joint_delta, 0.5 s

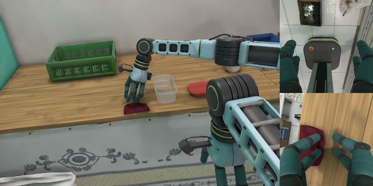R joints 76 55 -66 31 96 -74 51, 594 -562 29, 38 19 -91, 20 -97 -12, 21, tips 18 -19 131, 19 19 131, -19 22 132, -19 -19 131. L joints 94 9 -83 92 -85 98 -7, 409 -46 120, 0 0 -100, 0 -100 0, 112, tips 19 66 131, 19 -66 131, -19 -66 131, -19 66 131. Torso joints 407. Camera 571 305 581, -1 -85 -52, -99 7 -9

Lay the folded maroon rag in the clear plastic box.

R605495351548469459326510t500495500i500505500m500503499r500494500 L505500505499505505500500 T495
